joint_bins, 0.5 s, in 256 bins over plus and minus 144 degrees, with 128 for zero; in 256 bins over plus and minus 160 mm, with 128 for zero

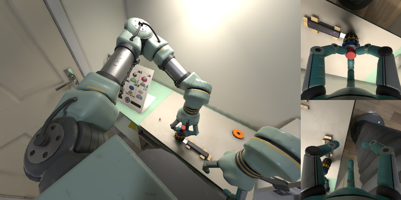R joints 86 23 -88 137 -131 114 88, 306 -66 980, 0 0 -100, -98 19 0, 66, tips 0 -41 146, 35 21 147, -36 21 147. L joints 107 31 -121 124 -111 74 -146, 394 132 950, 0 0 -100, -82 57 0, 24, tips 0 21 132, 18 -9 132, -17 -9 132. Torso joints 406. Base. Camera 85 56 1441, 50 48 -72, 69 -73 0

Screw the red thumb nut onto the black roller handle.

128 128 128 128 128 128 128 119 128 128 128 128 128 128 128 128 128 123 130 135 128 124 136 182 63 128 131 128 132 125 128 124 126 128 128 128 128 128
